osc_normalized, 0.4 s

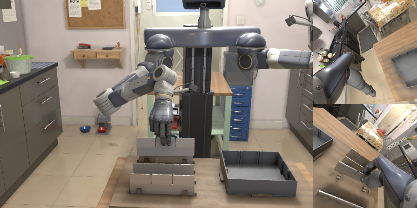R 512 -223 127, 8 -1 -100, 98 -19 8, 0, tips 15 40 124, 24 51 125, 6 53 125, -9 41 57, -21 41 52. L 581 259 349, 0 0 -100, -100 0 0, 96, tips 15 12 123, 21 -106 124, 4 -106 125, -13 -107 122, -28 -104 102. Camera 1533 -331 574, -95 7 -29, 8 100 -1

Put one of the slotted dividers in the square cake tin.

[0.069, 0.463, 0.143, -0.021, 0.006, 0.001, 1.00, 0.000, 0.000, 0.000, 0.000, 0.000, 0.000, 0.000, 0.000, 0.000, -0.005, 0.013, -0.010, -0.002, 0.005, -0.007, 0.001, 0.002, -0.001, 0.000, 0.000, 0.000, -1.00, 0.000, 0.000, 0.000, 0.000, 0.000, 0.000, 0.000, 0.000, 0.000, 0.000, 0.000, 0.000, 0.000, 0.000, 0.000]
